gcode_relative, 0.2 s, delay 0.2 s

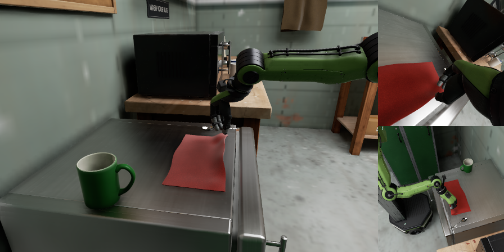R 428 -430 62, -4 -1 -100, 60 -80 -1, 18, tips 15 30 124, 21 63 125, 4 63 125, -13 64 122. Camera 389 282 354, 18 -91 -37, -98 -19 -2

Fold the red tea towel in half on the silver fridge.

G91 G1 X-2.8 Y1.5 Z-5.2 A0.2 B-0.6 C0.3 S18.2
